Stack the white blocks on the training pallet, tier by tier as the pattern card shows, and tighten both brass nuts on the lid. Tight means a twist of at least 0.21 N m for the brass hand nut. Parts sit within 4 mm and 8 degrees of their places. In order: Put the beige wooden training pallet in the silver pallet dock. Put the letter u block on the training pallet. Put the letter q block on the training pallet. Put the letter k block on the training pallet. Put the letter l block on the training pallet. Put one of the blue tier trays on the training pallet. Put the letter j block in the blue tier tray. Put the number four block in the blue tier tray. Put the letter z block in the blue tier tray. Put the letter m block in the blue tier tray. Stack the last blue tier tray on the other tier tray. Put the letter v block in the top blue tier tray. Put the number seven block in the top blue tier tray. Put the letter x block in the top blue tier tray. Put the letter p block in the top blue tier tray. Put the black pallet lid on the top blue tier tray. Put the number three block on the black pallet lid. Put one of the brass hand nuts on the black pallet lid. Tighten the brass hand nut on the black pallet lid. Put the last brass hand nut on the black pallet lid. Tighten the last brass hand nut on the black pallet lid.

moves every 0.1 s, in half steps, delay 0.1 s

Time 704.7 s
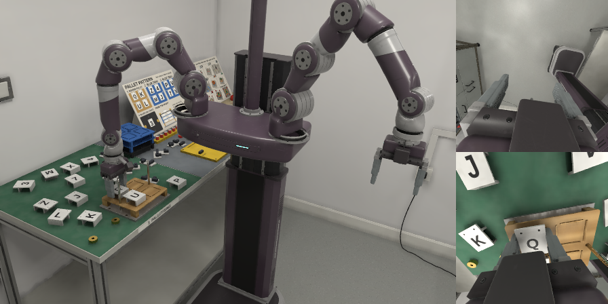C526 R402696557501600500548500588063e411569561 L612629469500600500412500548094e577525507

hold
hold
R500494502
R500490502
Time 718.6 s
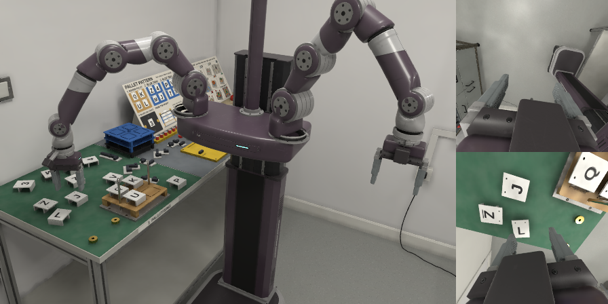C526 R367680532501600500600499494068e407572551 L612629469500600500412500548094e577525507

R458560461500512502500
R471564474
R485558486
R495548495498500501500
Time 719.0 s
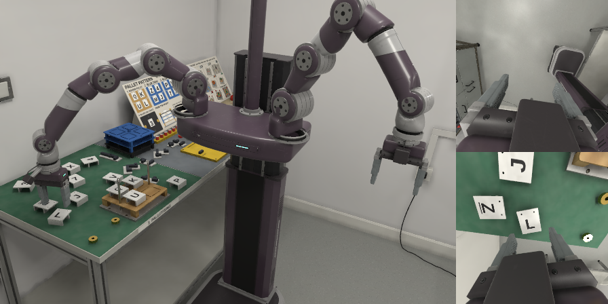C526 R359690524501600501599499485068e403585547 L612629469500600500412500548094e577525507

R498540500
R500532500
R502528500
R500522500
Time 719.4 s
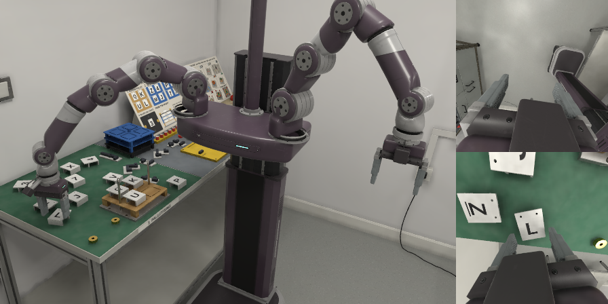C526 R358700523501600500599499485068e402594546 L612629469500600500412500548094e577525507

R500518502
R501512502
R501506502
hold
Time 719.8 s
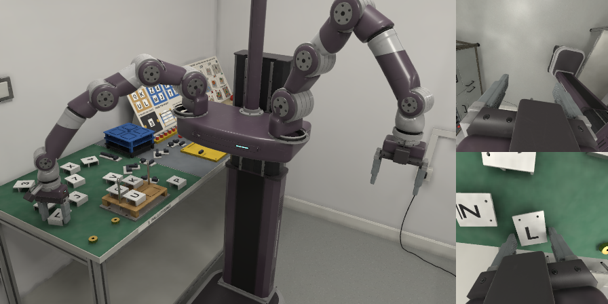C526 R358704523501600500599499485068e402598546 L612629469500600500412500548094e577525507

hold
R500498502500500500460
R500498502500500500460
R501498502500500502460
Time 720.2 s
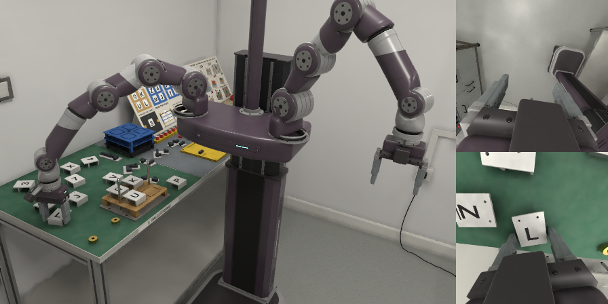C526 R358704523501600500599499485053e402598546 L612629469500600500412500548094e577525507

R502498500500500502490
R502498500500500500490
R500498502500500500490
R500498502
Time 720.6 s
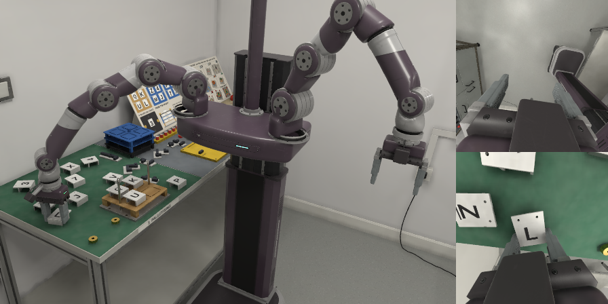C526 R358704523500600500599500485052e402598546 L612629469500600500412500548094e577525507

hold
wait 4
Re489490495
Re482482491 Le503498497
Re482480491 Le500502498
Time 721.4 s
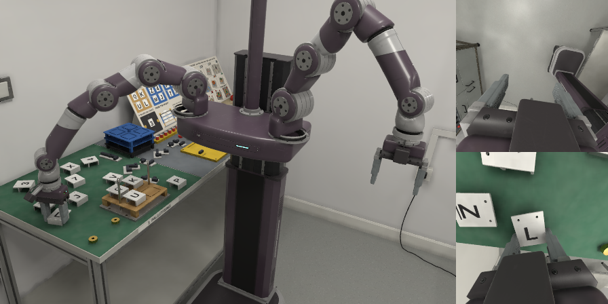C526 R358704523500600500599500485052e401597546 L612629469500600500412500548094e577524507

Re484486492
Re485486492 Le500500500
hold
Re493494496 Le500504500
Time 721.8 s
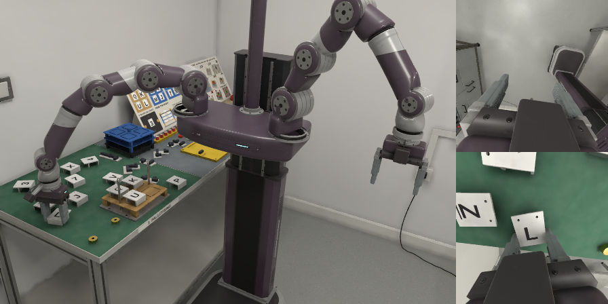C526 R358704523500600500599500485052e398593544 L612629469500600500412500548094e577524506

hold
hold
R500494500
R500490502
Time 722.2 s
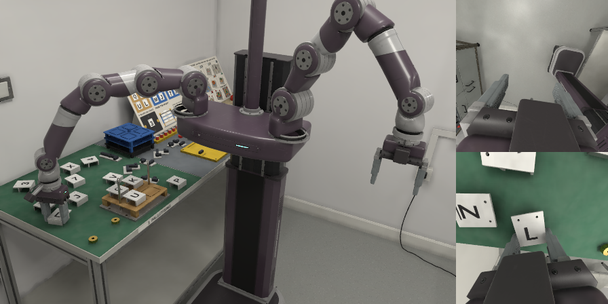C526 R358704523500600500599500485052e397592543 L612629469500600500412500548094e577524507

R501484502
R501476502
R502464500
R502452500
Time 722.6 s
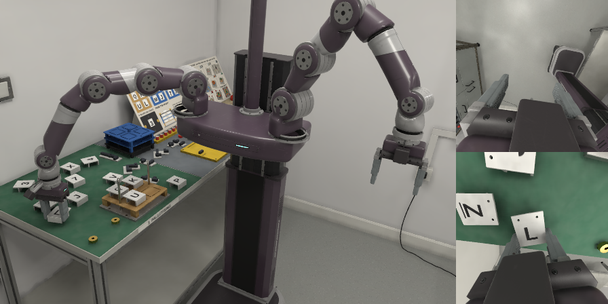C526 R358701523500600500599500485052e397589543 L612629469500600500412500548094e577524507

R505440503500498498500
R512432511500494498500
R525430525500484498500
R537436534500472498500
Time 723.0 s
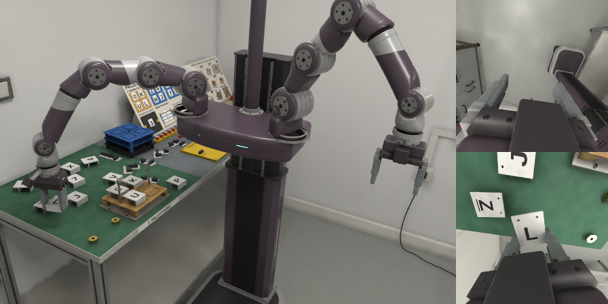C526 R359689524500600500599500487052e398578544 L612629469500600500412500548094e577524507

R540452537500466498500
R540470539500464498500
R540482539500464498500
R540486539500464500500
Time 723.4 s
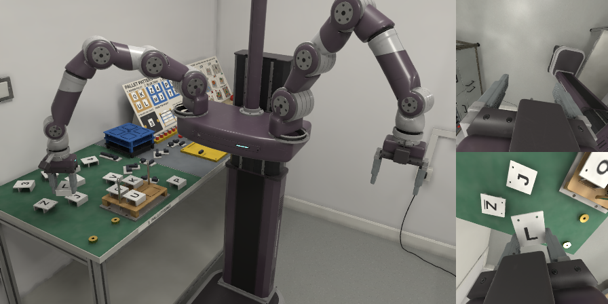C526 R368679532500600499599500514052e402562549 L612629469500600500412500548094e577524507

R542488539500464500500e505466514 Le500502500
R544490540502464499500
R544494540502464499500
R542494539500464500500
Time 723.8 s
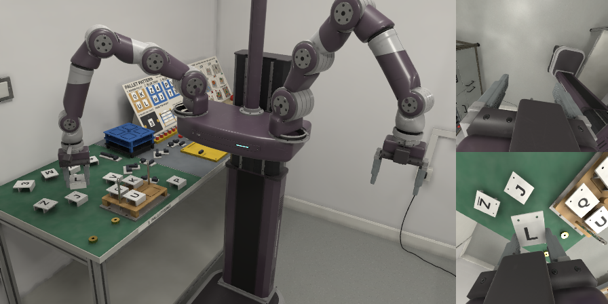C526 R377676540500600500592500540052e404555552 L612629469500600500412500548094e577525507

R542494539500464500500
R542494539500464498500
R542494537500466498500
R545494536500466500500
